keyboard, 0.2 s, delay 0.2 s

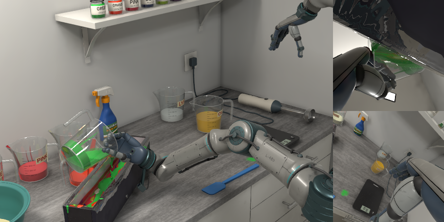R 380 443 1550, 0 100 0, -65 0 76, 93, tips 15 -10 122, 21 103 119, 4 105 123, -13 105 119, -28 101 98. L -199 637 1254, -40 -48 -78, 72 35 -59, 0, tips 16 -40 121, 22 -52 120, 5 -55 122, -12 -60 118, -27 -57 107. Camera 854, -2 38 92, 100 4 0

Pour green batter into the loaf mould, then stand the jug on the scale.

L> a3 r1 s4 i4 l3
